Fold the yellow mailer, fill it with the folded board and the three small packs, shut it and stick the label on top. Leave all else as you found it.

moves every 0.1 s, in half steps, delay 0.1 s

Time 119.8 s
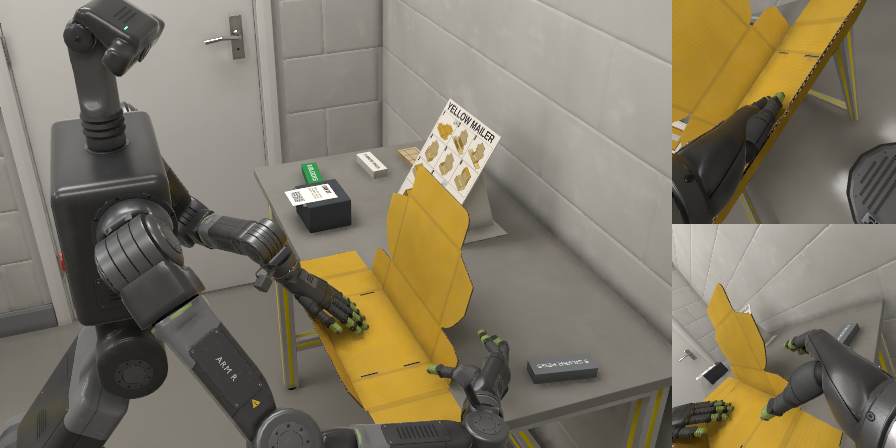C531 R549725514456526586584479549096t515488623i520602625m504606625r488607622l472604602e476705446 L481750564492600501401492512030t556396574i527357597m504346602r482355598l460377585e411718624

L492510503503500530500m501522518
L492508503503500534500
R500500502 L494508503504500538500m501521518
L494510503504502538500m502522518
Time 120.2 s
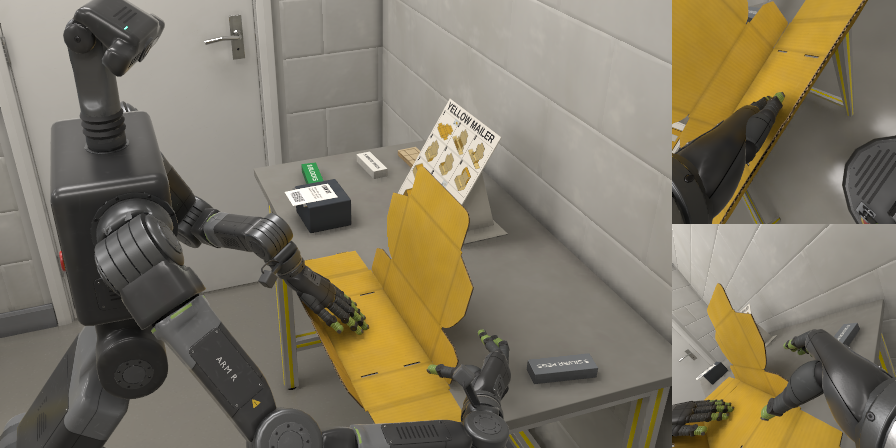C531 R549725514456526586584479549096t515488623i520602625m504606625r488607622l472604602e476705446 L481748564485599502402485512030t556396574i527357597m504346601r482355598l460377585e415718623

L494512503504502538500
L494514503504500538500m502522519
L492516503503500534500m502523519
L490520505503502532500m502523519
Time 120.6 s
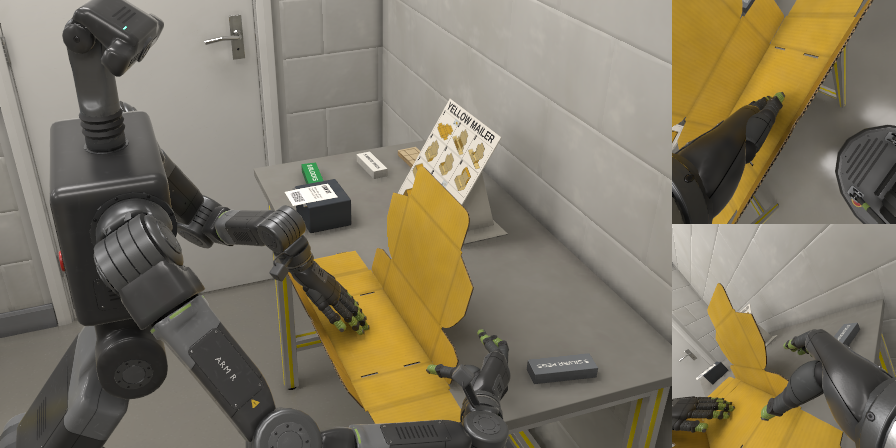C531 R548725514457526586584479549096t515488623i520602625m504606625r488607622l472604602e476705446 L482746564474597503404474511029t556396574i527357597m504347601r482355598l460377585e421717621

L490524505503502528500
Lm503523520
Lm503524520
Lm503523520
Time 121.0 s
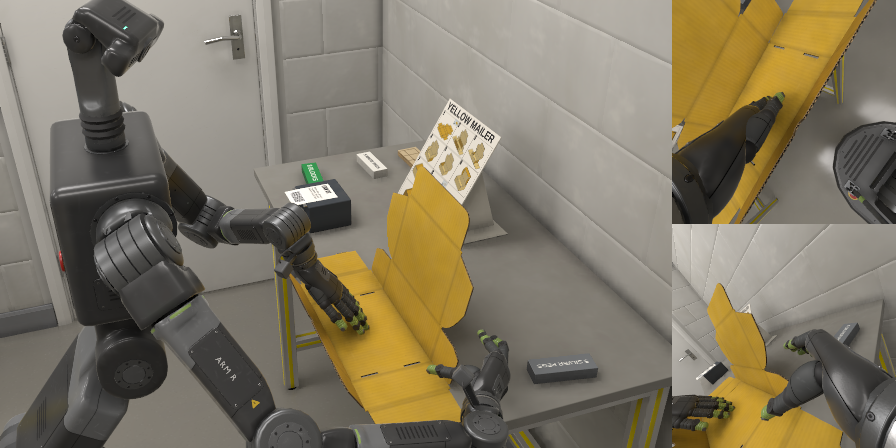C531 R548725514456526586584479549096t515488623i520602625m504606625r488607622l472604602e476705446 L482745564471596504405471511029t556396574i527357597m504347602r482355598l460377585e423717620

Lm503522519
L488522503
L488516503502500524500
L490502505502500522500
L490488505500500518500
L492472503499500514500
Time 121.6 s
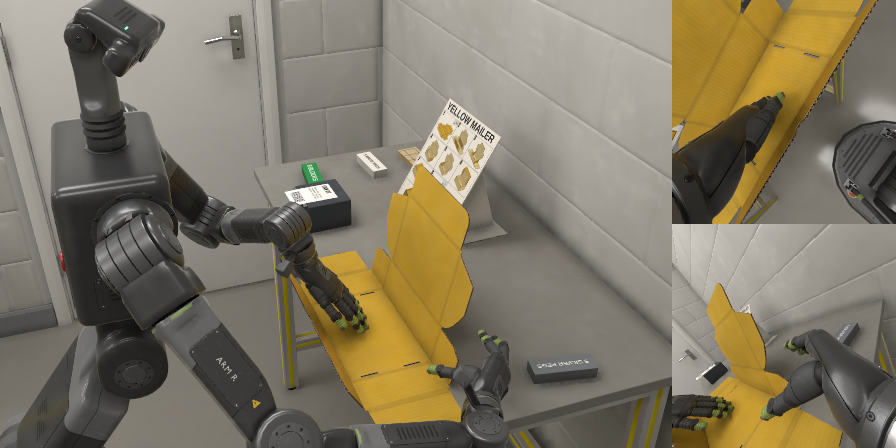C531 R549725514456526586584479549096t515488623i520602625m504606625r488607622l472604602e476705446 L482744564470595504405470511028t556396574i527357597m505349604r482355598l460377585e424717620

L494458503499500510500m500514511
L494448505500498500500m499505504
L493442507499494490500m498487490
L489442513498490482500m498482484
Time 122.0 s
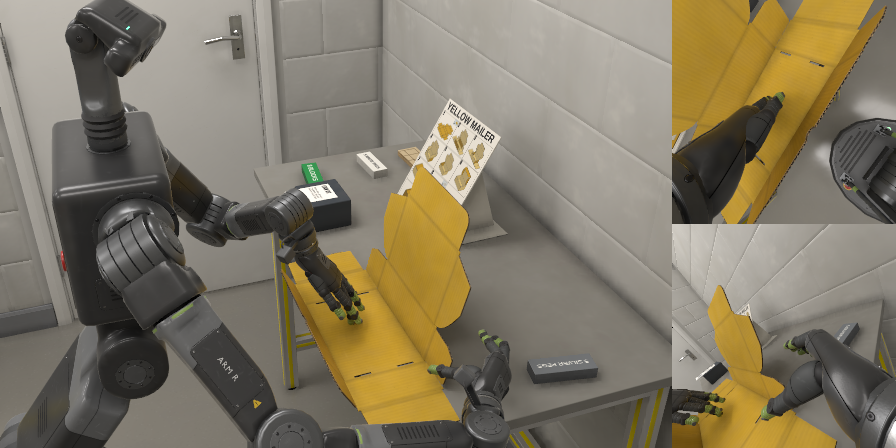C531 R549725514456526586584479549096t515488623i520602625m504606625r488607622l472604602e476705446 L481736565468595503406468510019t556396574i527357597m506367620r482355598l460377585e427715619

L488442521498490478500m499485485
L486450525498490478500m499493492
L486456525498492480500m500497496
L490468521501494486500m500498499
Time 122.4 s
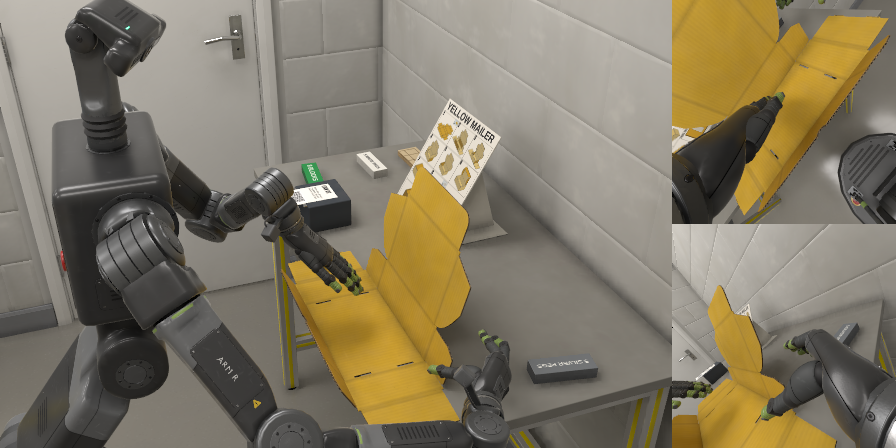C531 R549725514456526586584479549096t515488623i520602625m504606625r488607622l472604602e476705446 L480725568482598500402482504029t556396574i527357597m504348603r482355598l460377585e425714623

L493480515501496490500
L497490508
Lm500500499
Lm500501500
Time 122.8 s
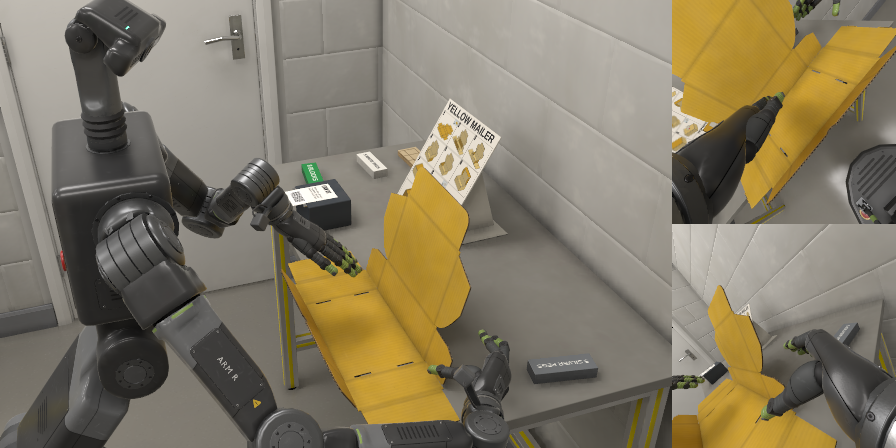C531 R549725514456526586584479549096t515488623i520602625m504606625r488607622l472604602e476705446 L479721571490599500401490501030t556396574i527357597m504346602r482355598l460377585e423714625

hold
hold
Lt501501501i500501501
Lt516514509i499507508m500504505r500501501
Lt522542526i497516515m500516514r502508508l501502503
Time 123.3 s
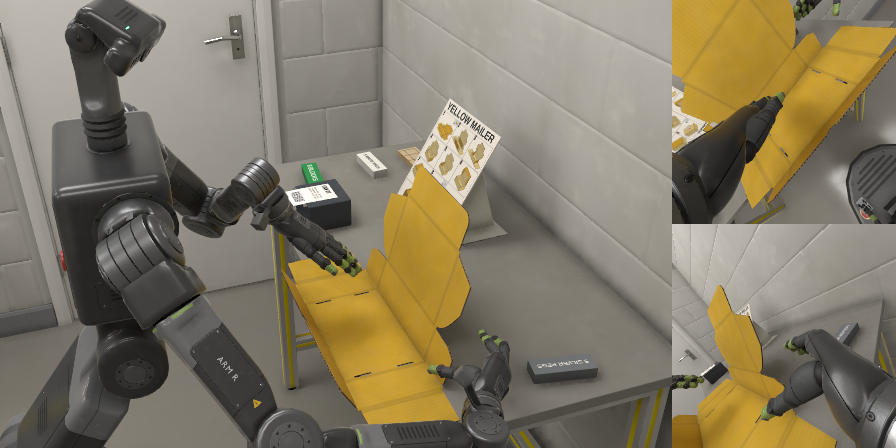C531 R549725514456526586584479549096t515488623i520602625m504606625r488607622l472604602e476705446 L479721571489599500401489501030t557397575i527357598m504347602r482355598l460377585e424714625

Lt505570542i495530522m500533520r503519516l505507508
Lt465586540i496529518m500535516r504529519l508512512
Lt445574523m500524508r503521512l509513511
Li499509504m500514503r502516507l506508507
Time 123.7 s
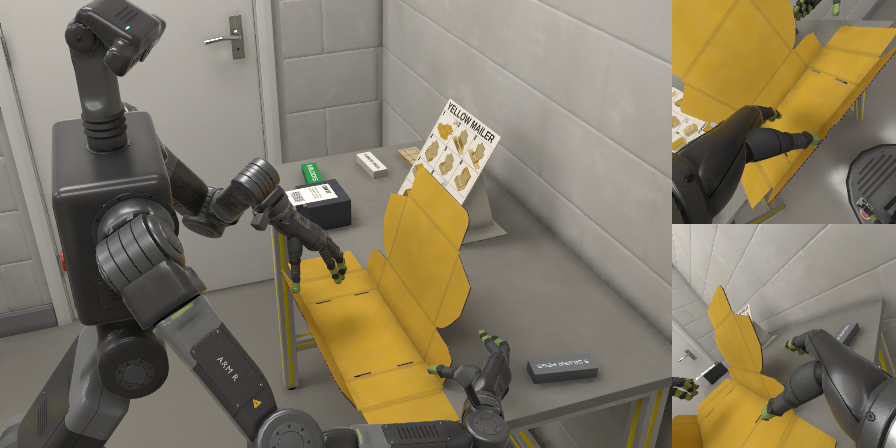C531 R549725514456526586584479549096t515488623i520602625m504606625r488607622l472604602e476705446 L479721571489599500401489501079t553480624i522389622m504384624r486381617l467386596e424714625

Lt478522497r501510503l503505503
Lt490508497r501506502l502504503
Lt493503499
R498498502498500498500t500504501i501498500m500495500r500496500l500497502 Lt496493501i500504501m499505500r500505500l501503502
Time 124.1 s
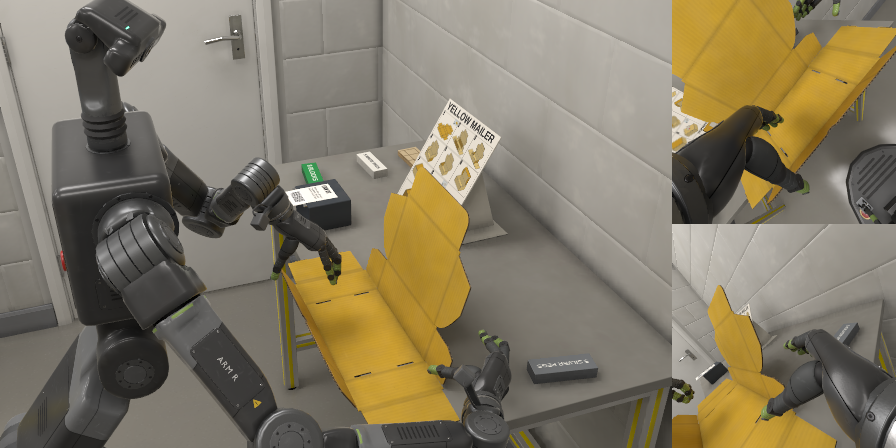C531 R549725514456526586584479549096t515488623i520602625m504606625r488607622l472604602e476705446 L479721571489599500401489501096t518511623i521394624m505393626r488393621l472396602e424714625

R500498500496500496500t500509501i501493500m500489500r500490500l500493504e503492492 L498500502i500505501
R500498496491498495500t500504501i501500500m500497500r500492500l500495503 L498504502500500498500i500505501m500504500r500505500l500503502
R503496494485496491500t500515503i500494500m500495501r500493500l500495503 L498510502i500504500m500504500r500505500l500504502
R503496492479494488500t500504500i500501499m500496500r500498500l500498501 L500514502500500496500m500504500
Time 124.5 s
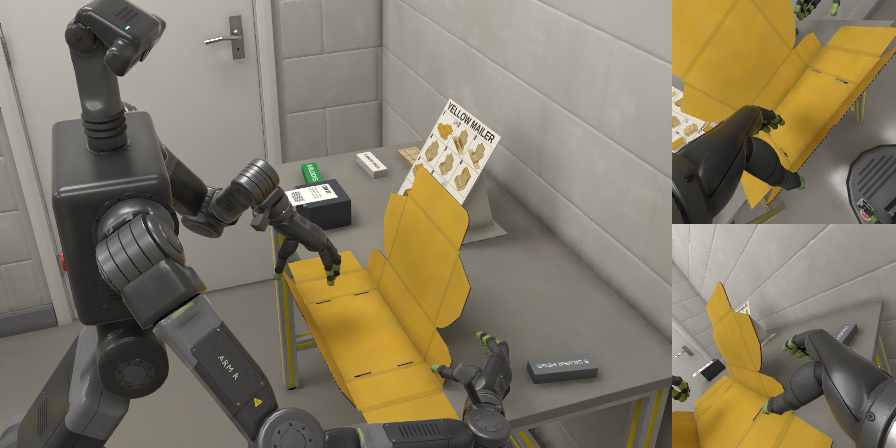C531 R549725513457531585584479551089t515495625i521598626m504599625r488598622l472598605e477704444 L479721571490599500401490501090t516504624i521400626m504398626r488399621l472399604e423714625

R505498491474494482500i500499499r500498500l500498501 L500518504500498496500t500498500i500501500m500500499
R505500491470492481500i500500499m500498500 L500522504499498494500t500491501i500503501m500501500
R503500494468492479500t500508500i499495500m500496500 L500526504499500492500t499500500i500501500m500502500
R505500493468492479500t500500499i500499500m500499500 L498528504499500492500i500500499
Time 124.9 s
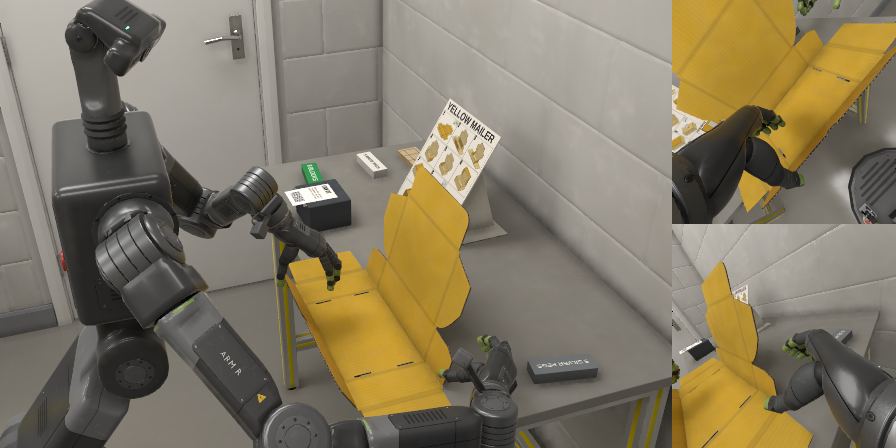C531 R550726511457550575578479559080t515500625i521594626m504594625r488595622l472596607e479699441 L479725571493600500400493500082t515499625i521404626m504401625r488402621l472402606e419715626

R504500496468492479500t500498500i500501500m500501500 L500530504499500492500t500504499i500498499
R504500498468490481500 L501532506499500492500
R504498498468490481500t500498500 L502532504499500492500
R502498500470492479500 L500534504499500494500
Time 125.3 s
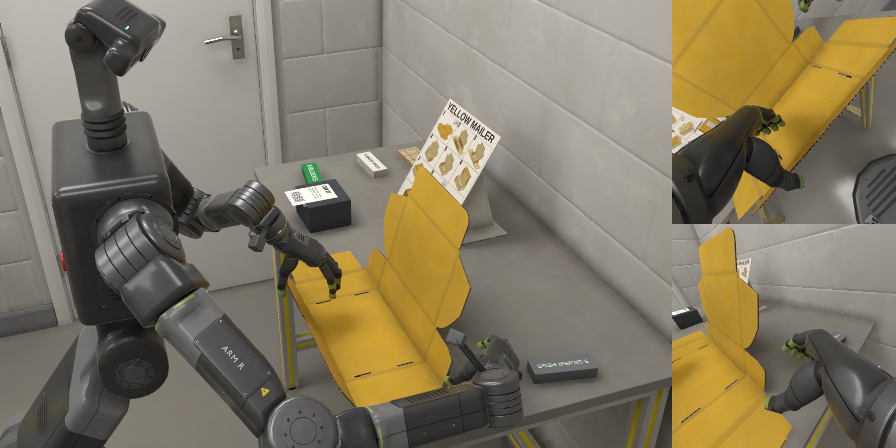C531 R552727509462571559572483568080t515499625i521594626m504594625r488595622l472596607e482694439 L480732572498600500400498500086t515503624i521403625m504403625r488402621l472402606e413716628

R500500500470492479500 L500536502
R498500504468494481500e511472485 L502538504
R496500504465498487500 L502534504
R493498509463504491500 L506528503e492498505
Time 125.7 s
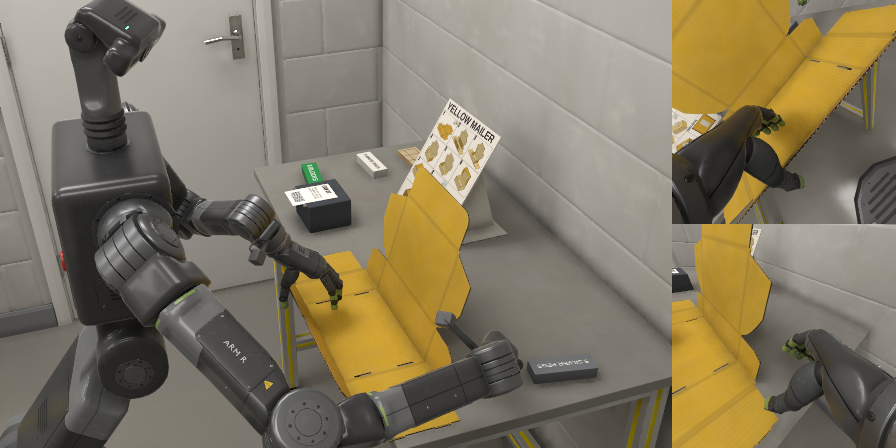C531 R552728509470586540566489574080t515499624i521594626m504594625r488595622l472596607e484690436 L481739572500600500400500500086t515503624i521402625m504403625r488402621l472402606e408716629

R489498511463506493500 L510518503
R487500513463506493500 L518510504
R485502515463506493500 L527504506
R484502520463508493500 L533502507
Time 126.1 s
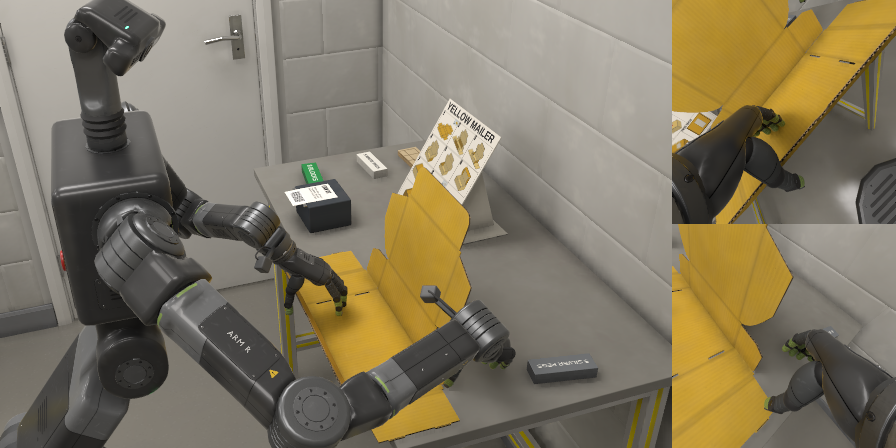C531 R551729510475595518569505572080t515499624i521594626m504594625r488595622l472596607e486684435 L483743573500600500400500500086t515504624i521402625m504403625r488402621l472402606e407716630

R482504522463508493500 L531504507t500500501
R482504522463506493500 L525506506
R484504520469506493500 L516506504
R485502515475504494500 L510506503
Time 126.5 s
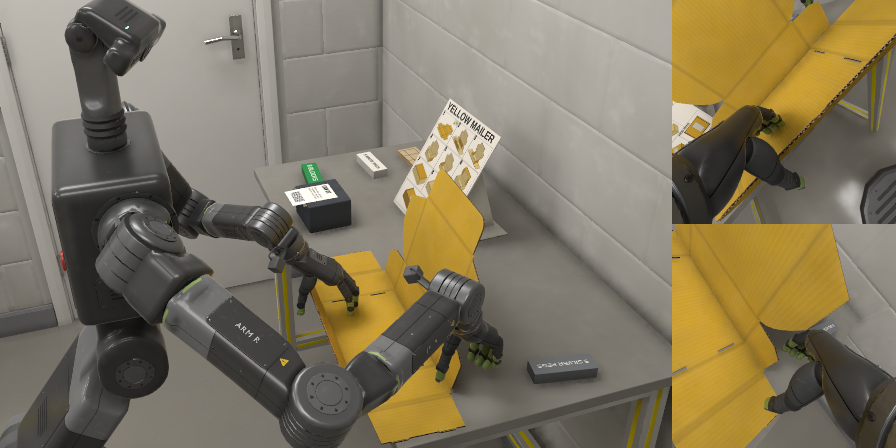C531 R547730513480598494573519566080t515499624i521594626m504594625r488595622l472596607e490682438 L489744574500600500400500500087t515504625i521402625m504403625r488402621l472402606e411716629

R489502511484502498500 L506506501
R493500507490502499500
hold
hold
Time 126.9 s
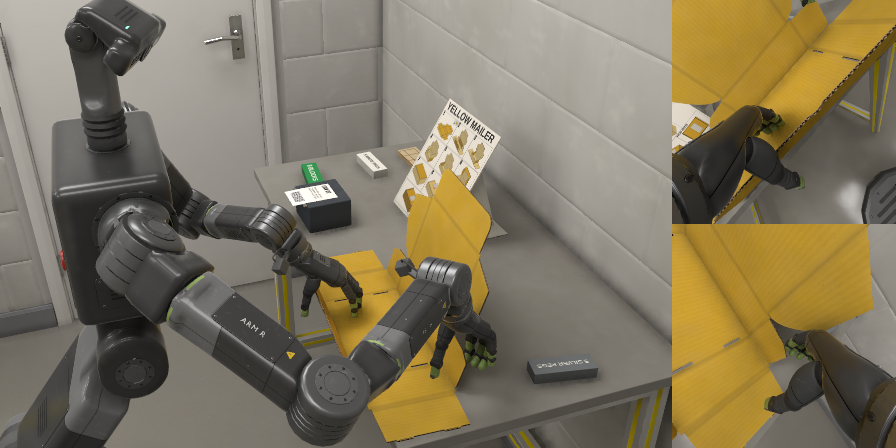C531 R546731514482597485575524562080t515499624i521594626m504594625r488595622l472596607e492682442 L491745574500600500400500500087t515504625i521402625m504403625r488402621l472402606e412716628

Lt500499499
hold
hold
Lt500501500
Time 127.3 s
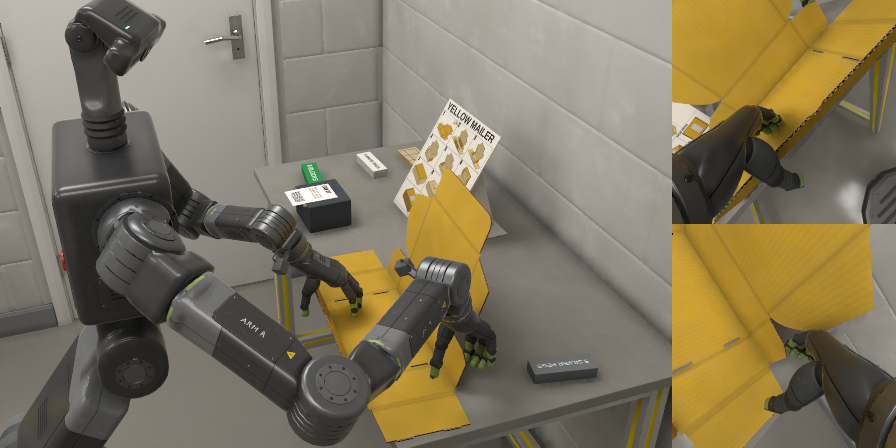C531 R546731514482597485575524562080t515499624i521594626m504594625r488595622l472596607e492682442 L491745574500600500400500500085t515503624i521402625m504403625r488402621l472402606e412716628

hold
R496496500
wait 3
L500500500
R498498500 L500506500
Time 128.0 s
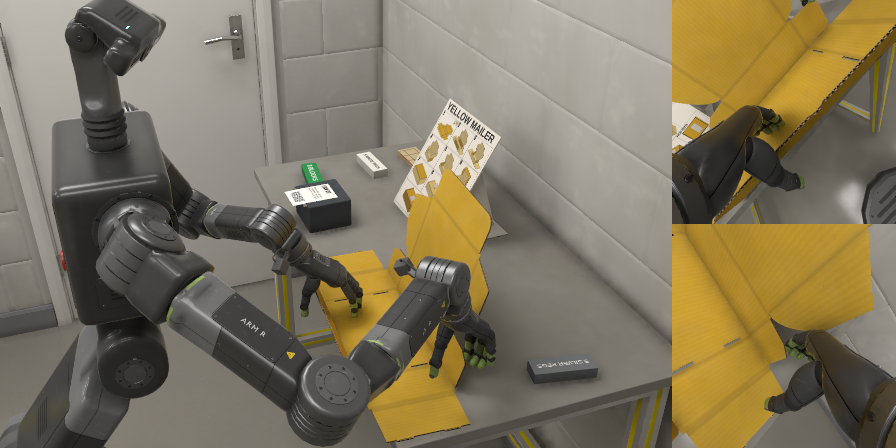C531 R546730514482597485575524562080t515499624i521594626m504594625r488595622l472596607e492682442 L491745574500600500400500500086t515504624i521402625m504403625r488402621l472402606e412716628

L498512500
L496514500
L496516502
L496516502
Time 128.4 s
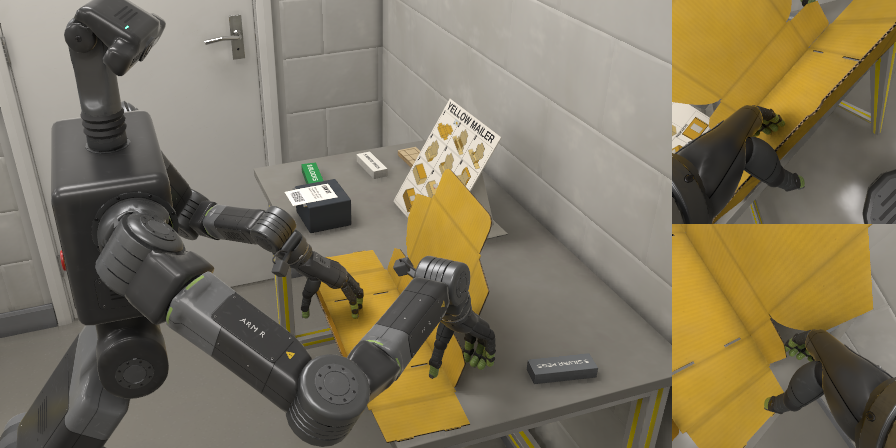C531 R545730514482597485575524562080t515499624i521594626m504594625r488595622l472596607e492682442 L491746574502600500400502500086t515504624i521402625m504403624r488402621l472402606e411716628

L496516502
L496518502m501499502
hold
hold
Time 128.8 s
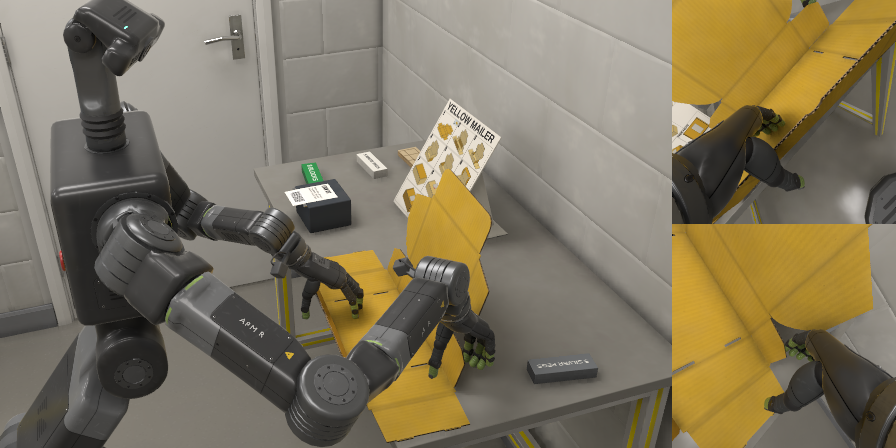C531 R545730514482597485575524562080t515499624i521595626m504594625r488595622l472596607e492682442 L491746574503600500400503500086t515504624i521402625m504403624r488402621l472402606e410716628

L496518500
Lm500498502
hold
Lm500498503
hold
Lt500499501m501497503
L496520502m501497502
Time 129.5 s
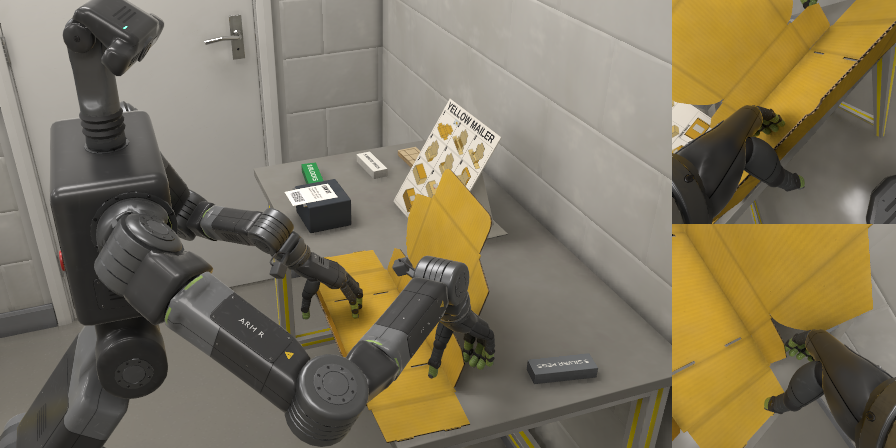C531 R545730514482597485575524562080t515499624i521595626m504594625r488595622l472596607e492682442 L491746574504600500400504500086t515504624i521402625m504404625r488402621l472402606e410716628

hold
L496516502m501496501
L496510502
L498506500
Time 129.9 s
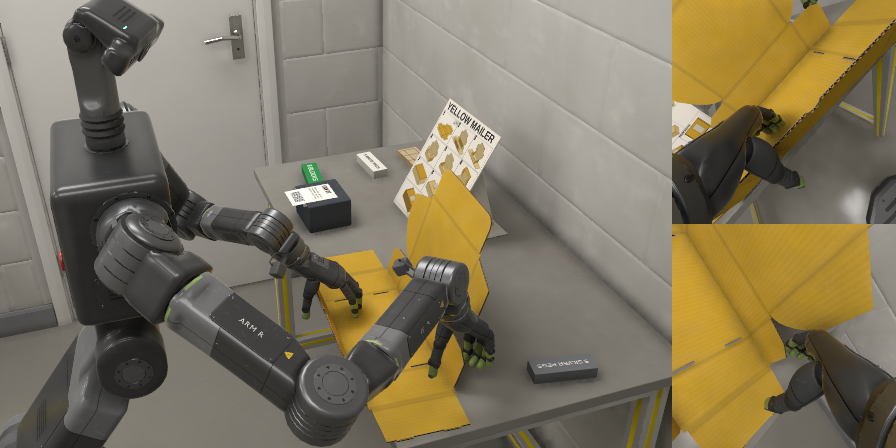C531 R545730514482597485575524562080t515499624i521595626m504594625r488595622l472596607e492682442 L491746574504600500400504500085t515503625i521402625m504403626r488402621l472402606e410716628

L498504500t500502500l500498499
L498504500t500498500i500503501m500501500l500499500
L498504500t500491501i500507501m500502499r500507500l500505502
Lt500483501i500509501m500505499r500501500l500501501
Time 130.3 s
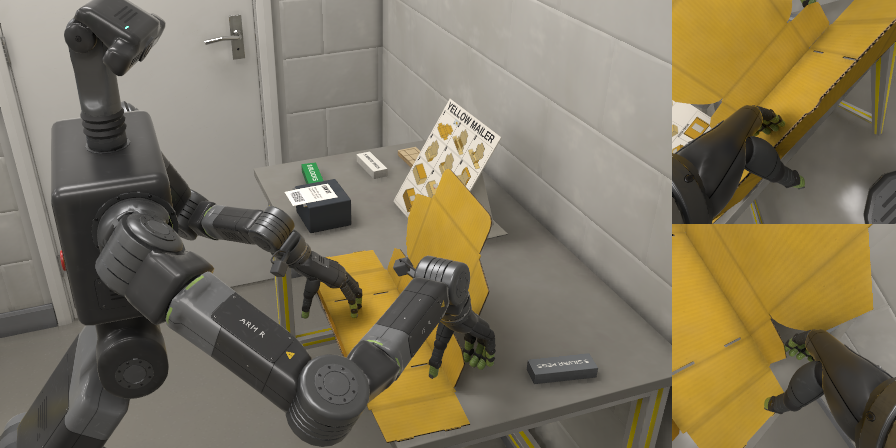C531 R545730514482597485575524562080t515499624i521595626m504594625r488595622l472596607e492682442 L491746574502600500400502500084t515502625i521404626m504402626r488402621l472401605e411716628

L498502500t500483501i500509501m500506500r500503500l500502501
L498502502t500494501i500504501m500503501r500503500l500501500
Lt500504499i500503500m500502500r500507500l500505502
Lt500507499
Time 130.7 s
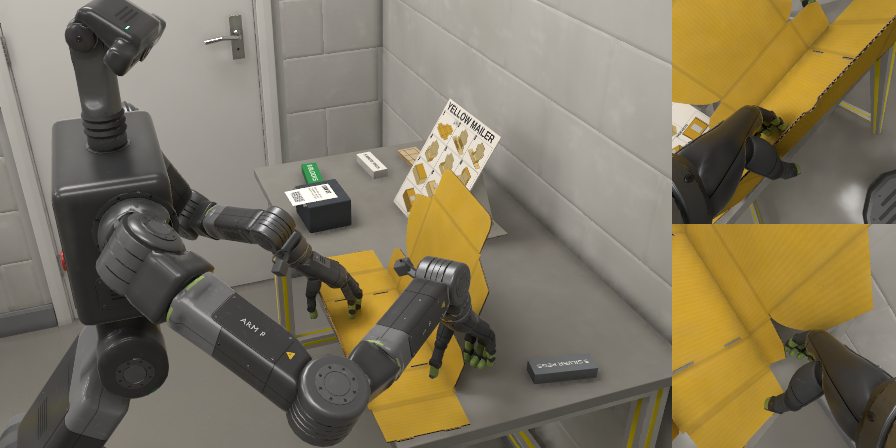C531 R546730514482597485575524562080t515499624i521595626m504594625r488595622l472596607e492682442 L491746574501600499400501500064t515488627i521410627m504407625r488408621l473407608e411716628

Lt500508499i500496500m500498500r500493500l500495498
L496500500t500512498i500491499m500495500l500493497
R496500500 Li500490499m500494501
R494502501 Li500494499m500495500
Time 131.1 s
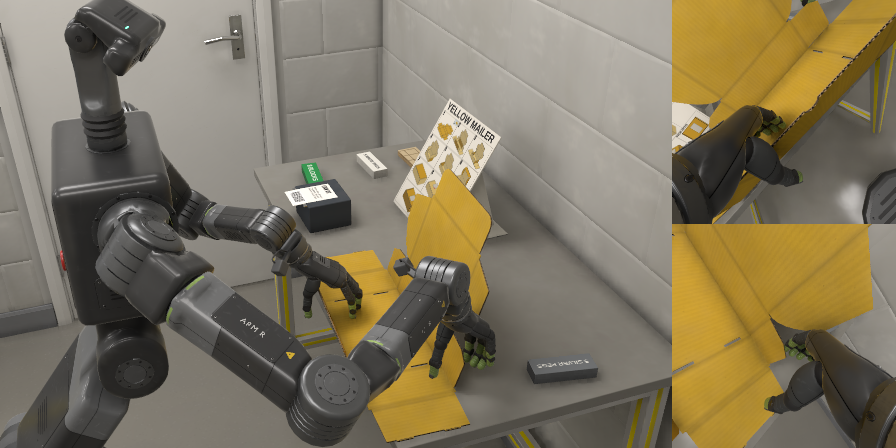C531 R545730514482597485575524562080t515499624i521595626m504594625r488595622l472596607e492682442 L490746574501600500400501500080t515500625i521404626m504405625r488403622l472404607e411716628

R490504499500500498500 Li500500499
R488506499 L500502502t500501500i500502500
R486506499502500498500 L500500502
R488508499
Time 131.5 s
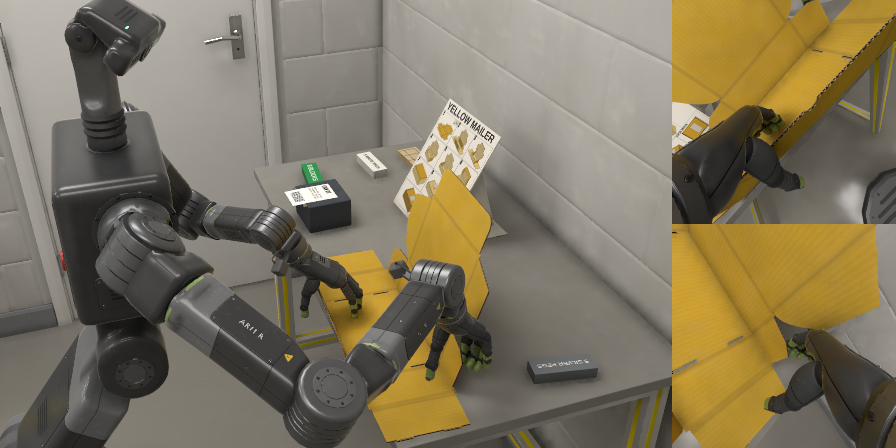C531 R544732514483597485575523562080t515499624i521595625m504594625r488595622l472596607e491682441 L490746574501600500400501500086t515504624i521402625m504403625r488402621l473404606e411716628

R488508497
R488508499500498498500i500499500
R490506499 Lm499498501
R494502501 Lm499499501
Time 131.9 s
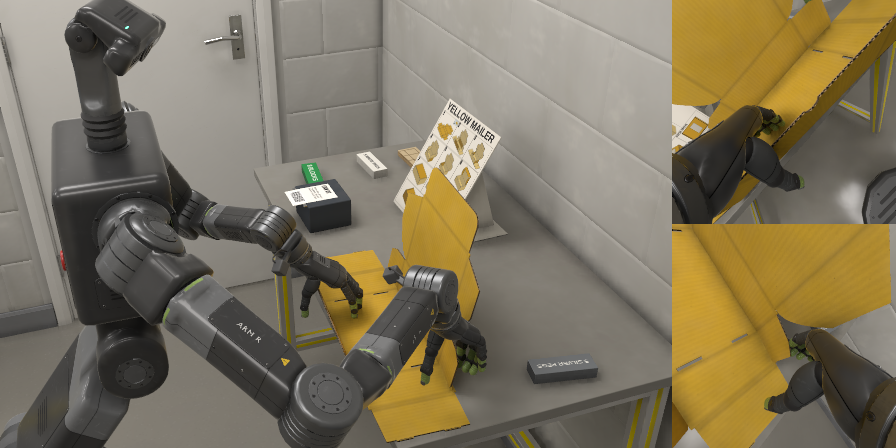C531 R542733513484598485575522562080t515499624i521594625m504594625r488595622l472596607e490683439 L491746574500600500400500500086t515504624i521403625m504402625r488402621l473404606e411716628

hold
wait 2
L498508502m500499500
L498510502
L498512502
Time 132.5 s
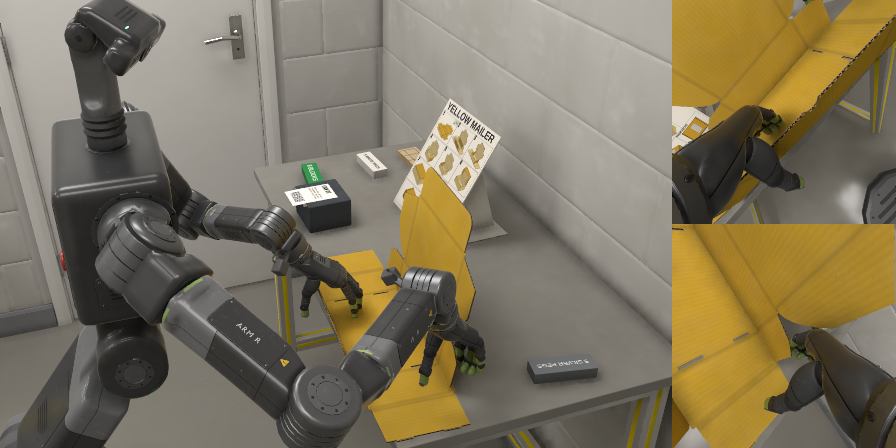C531 R541734513484598485575521563080t515499624i521594625m504594625r488595622l472596607e490683438 L491746574501600500400501501086t515504624i521403625m504403625r488402621l473404606e411716628

L498512502
L498514502
hold
hold
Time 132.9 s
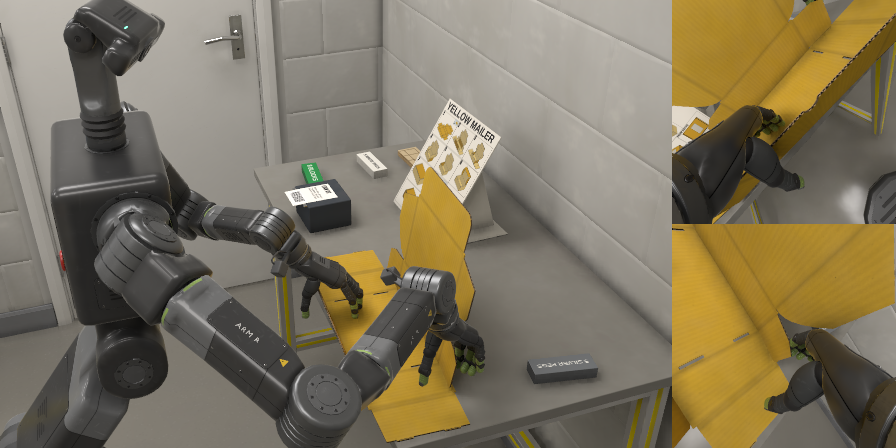C531 R541734513484598485575521563080t515499624i521594625m504594625r488595622l472596607e490683438 L491746574502600500400502500086t515504624i521403625m504403625r488402621l473404606e410716628

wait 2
L498514502499498508500
L498514502499498512500m500497502
L498512502500500516500
R500500502i501500500 L500512502500500520500
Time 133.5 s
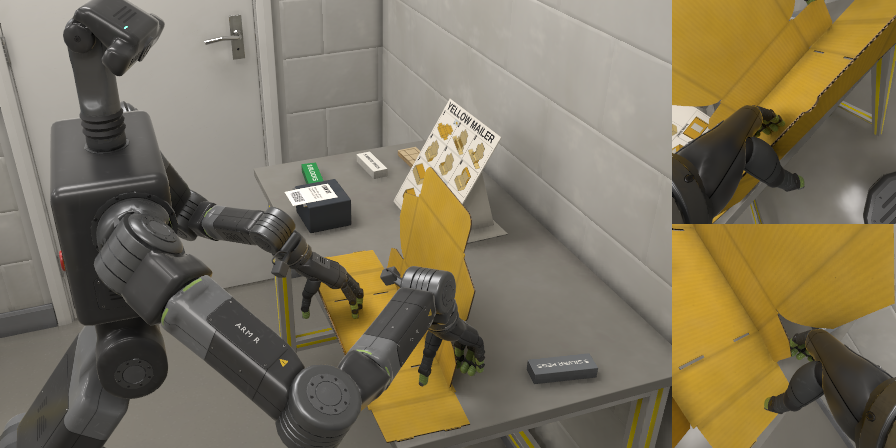C531 R541734513484598485575521563080t515499624i521594625m504594625r488595622l472596607e490683439 L491746574501600499400501500086t515504624i521403625m504403624r488402621l473404606e411716628

L500512502500500522500
L500514502500500524500
L500514502500500526500m500496502
Ri500499500 L498514502500500526500
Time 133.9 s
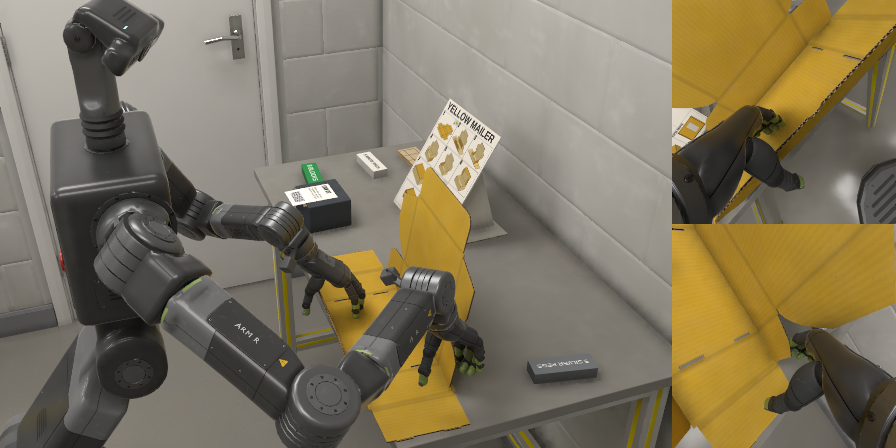C531 R541734513484598485575521563080t515499624i521594625m504594625r488595622l472596607e490683439 L492745574493600500400493500085t515504624i521403625m504404625r488402621l473404606e416716626

L498516502498500526500
L498516502498500524500m500495502
L496516502498500524500m500494502
L494518503500500520500
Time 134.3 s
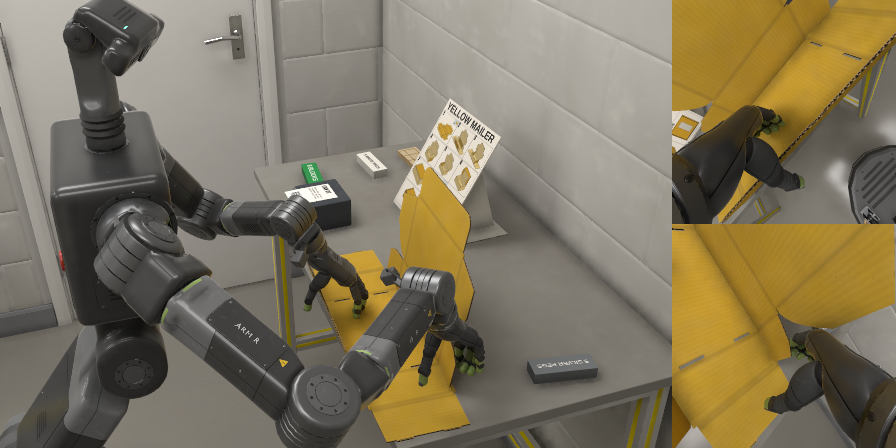C531 R541734513484598486575521563080t515499624i521594625m504594625r488595622l472596607e489683438 L492744574482598500402482500085t515504624i521403625m504405625r488402621l473404606e421715625

L494518503500500518500m500493502
L492518503
L492518503
Lm500492501
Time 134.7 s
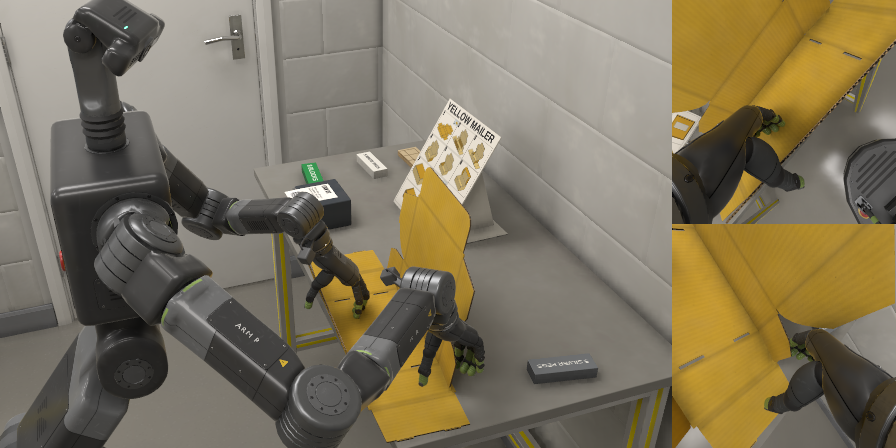C531 R541734513484598486575521563080t515499624i521594625m504594625r488595622l472596607e489683438 L492743574477597500403477499085t515504624i521403625m504404625r488402621l472404606e424714624

hold
Ri499500500
Lm500492501
hold
L492518503m500491501
R500500502
R496502502502502500500i501500500 L494516503
R492506501
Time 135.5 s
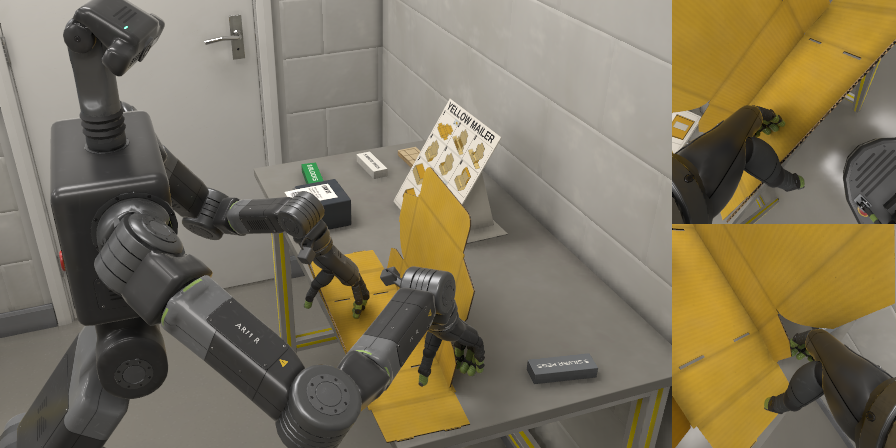C531 R541734513484598485575521563080t515499624i520594625m504594625r488595622l472596607e489683438 L492743574477597500403477499086t515504624i521403625m504403625r488402621l472404606e424714624

R486512499502504498500
R478516500502504498500 Lm499491501
R470514503504504496500 Lm499490501
R466508505506504495500 L492514503
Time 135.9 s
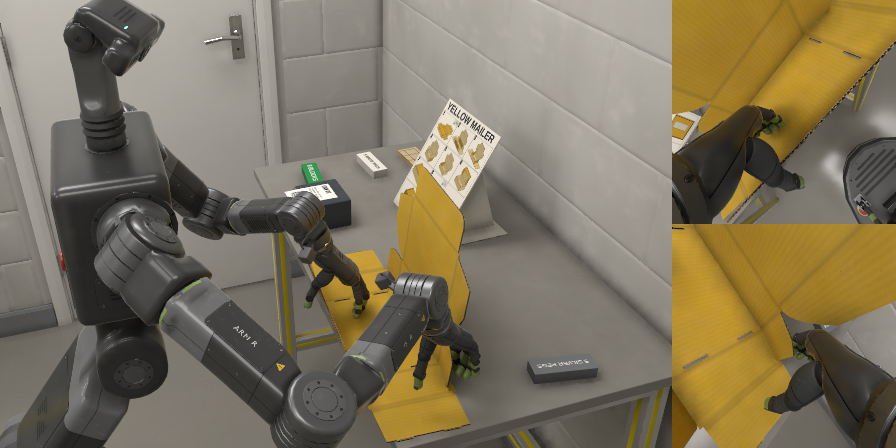C531 R538736513485598488577519561080t515499624i521595625m504594625r488595622l472596607e487684436 L492743574476597500403476500086t515504624i521403625m504403625r488402621l472404606e424714624

R465502507504502496500
R463498510504500496500 L494516503
R465498513504498496500
R467498517504498496500
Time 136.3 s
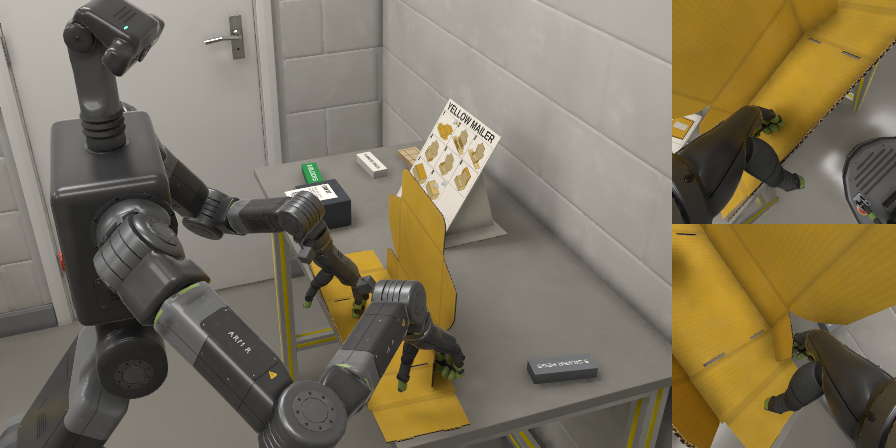C531 R531737514488599491579515560080t515499624i521595625m504594625r488595622l472596607e484685433 L492743574476597500403476500086t515504624i521403625m504402626r488402621l472403606e424714624

R470498521504496496500i501499501 L494514503
R470500525503494494500
R477500528505494493500 Lm500491500
R483498532505494493500e501506506
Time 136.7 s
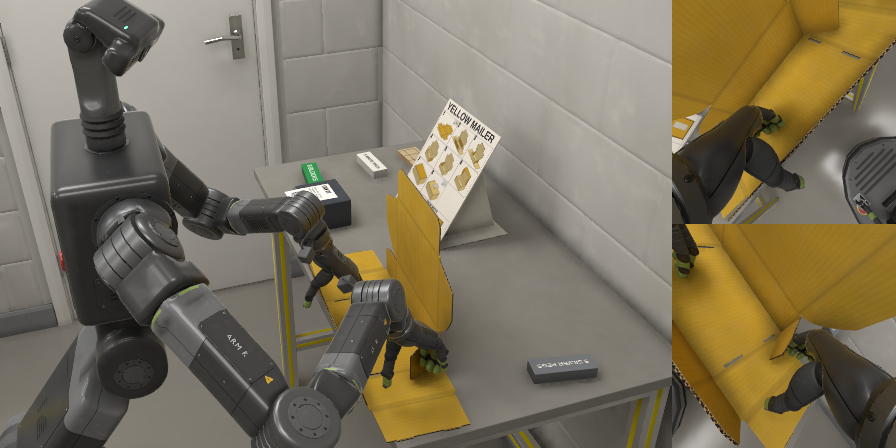C531 R525737517492599493578510562080t515499624i521595626m504594625r488595622l472596607e482687432 L492742574476597500403476500086t515504624i521403625m504402626r488402621l472403606e424714624

R487498533505494493500i500499500
R491500535507492491500 Lm500492500
R493500535507492491500
R497500534507492491500
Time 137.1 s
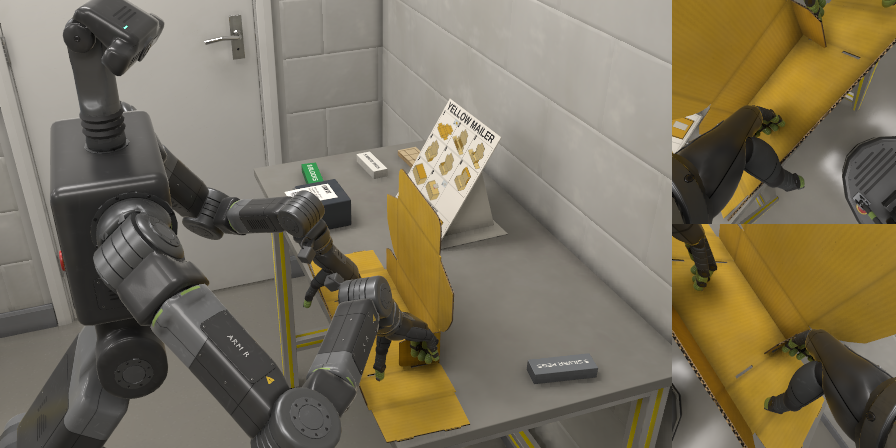C531 R522737523497600498575504566079t515499624i521593626m504594625r488595622l472596607e482689433 L492742574476597500403476499087t515504624i521403625m504402625r488402621l472403606e424714624

R503500536507492493500i501501499
R511502535507494493500 Lm500493500
R515502535507494493500
R519504532505494493500i500501500
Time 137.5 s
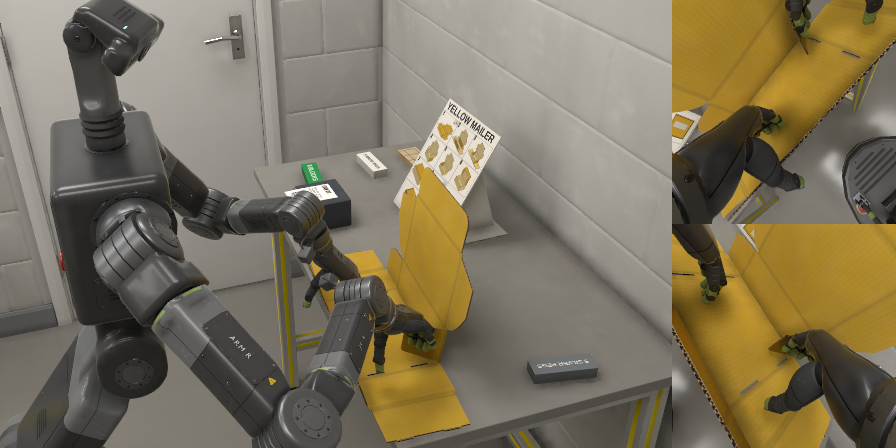C531 R523737530503600503572496569079t515499624i521593625m504594625r488595622l472596607e482691436 L492743574476597500403476499087t515504624i521403625m504402625r488402621l472403606e424714624

R521504530504496496500
R523506528504500496500 L496514502m499494501
R521506526
R518506520502500498500
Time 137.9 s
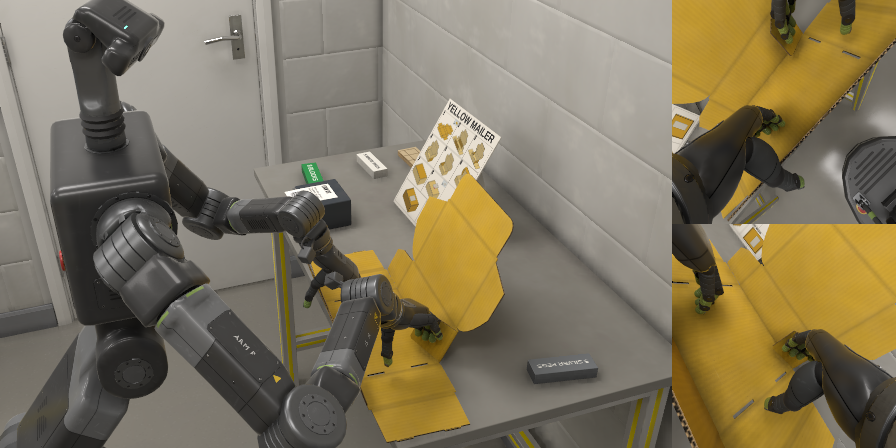C531 R527738536506600506570491571080t515499624i522594625m504594625r488595622l472596607e484694441 L492743574475597500403475499087t515504624i521403625m504402625r488402621l472403606e424714624

R513504515
R509502509
hold
hold
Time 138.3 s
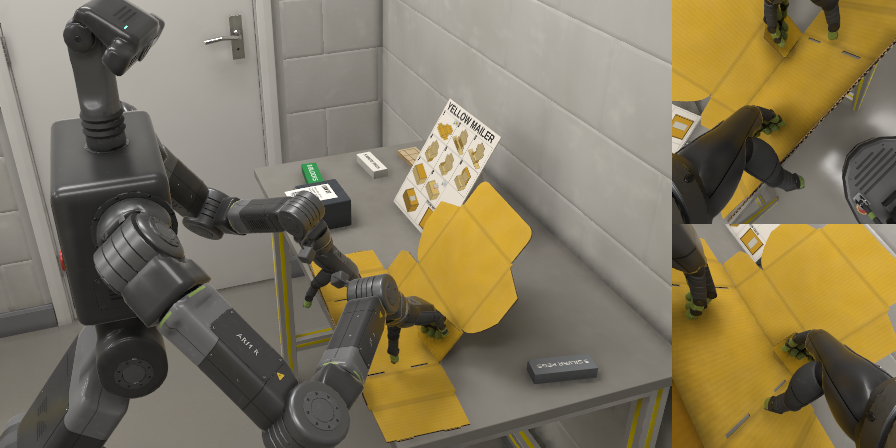C531 R529739539507599507570490571080t515499624i522594625m504594625r488595622l472596607e485695444 L492743574476597500403476500086t515504624i521403625m504402625r488402621l472403606e424714624

Lm499494501
hold
Rm500502500
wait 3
R502502502
R504502502
hold
Lm499495501
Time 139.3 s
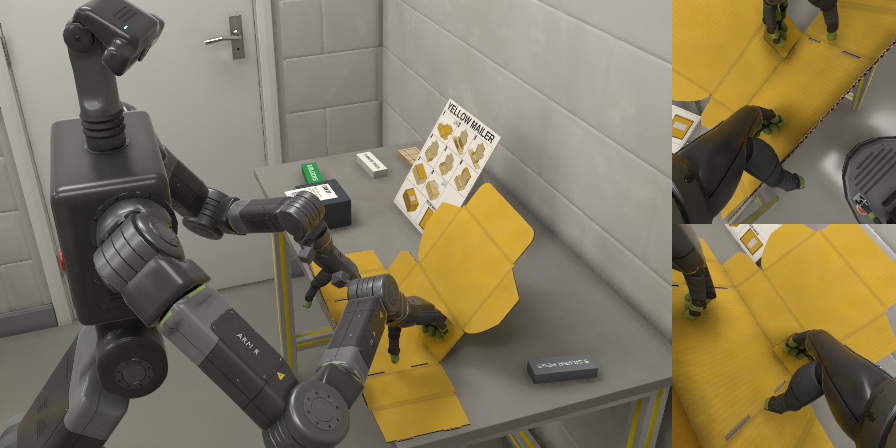C531 R530739539507599507570490571080t515499624i522594625m504595625r488595622l472596607e485695444 L492743574476597500403476500086t515504624i521403625m504402625r488402621l472403606e424714624

hold
hold
R498494498
R495488490
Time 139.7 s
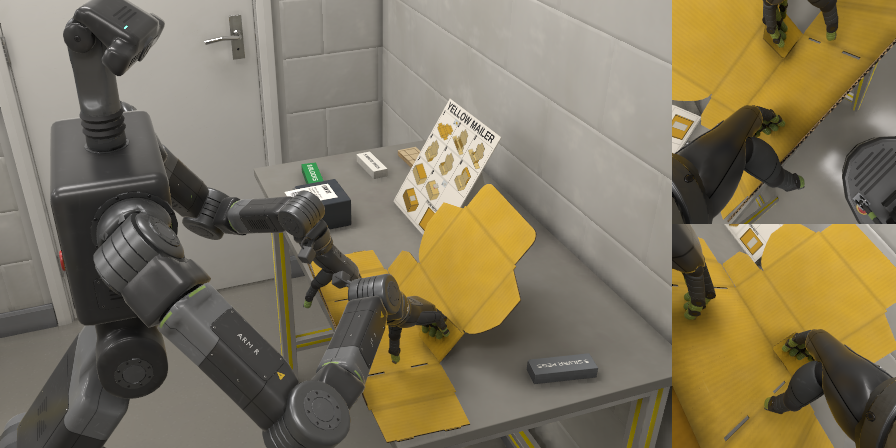C531 R530739539507599507570490571080t515499624i522594625m504595625r488595622l472596607e485695444 L492743574476597500403476500086t515504624i521403625m504402625r488402621l472403606e424714624

R492480477498500502500
R491474465496500504500
R495474450494502505500i499500500m500499500
R498480438494504505500 Lm500495501
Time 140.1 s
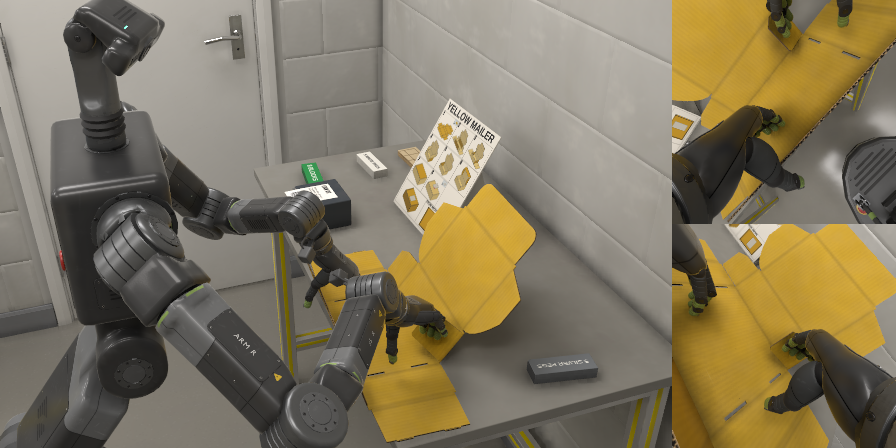C531 R528735534506600506570492571080t515499624i521594625m504596625r488595622l472596607e484692440 L492743574476597500403476500086t515504624i521403625m504402625r488402621l472403606e424714624

R502486432494504505500 L494516503
R499490430494504505500e483460447
R490488433496506504500
R478486434496506504500
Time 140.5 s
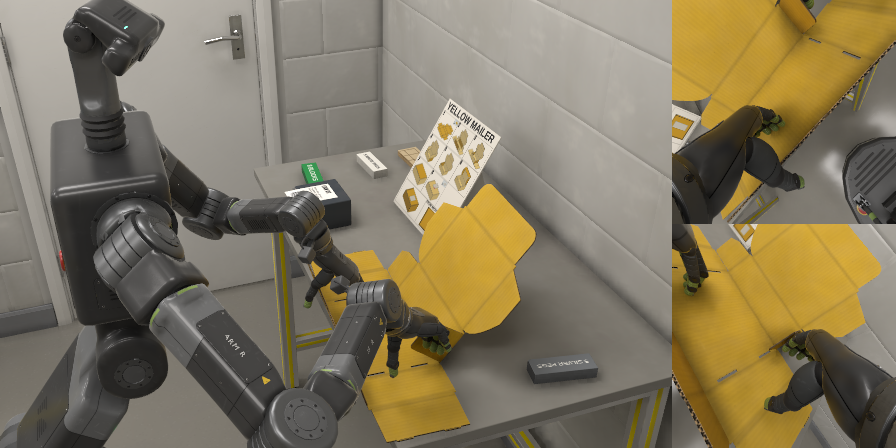C531 R528732520503600502572496569080t515499624i521594625m504595625r488595622l472596607e481686430 L492743574476597500403476500086t515504624i521403625m504403625r488402621l472403606e424714624

R468486435496506504500
R462490437496506504500
R458492436498508502500
R456492436498510502500
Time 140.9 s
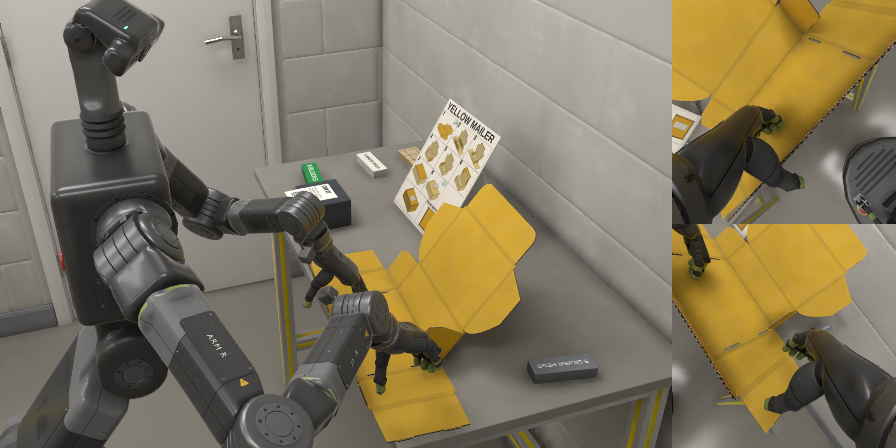C531 R521730506501600500575499566080t515499624i521594625m504595625r488595622l472596607e475677419 L492743574476597500403476500086t515504624i521403625m504403625r488402621l472403606e424714624

R454492438498510502500
R449494447500510502500
R442498463500510500500
R432504478500510500500
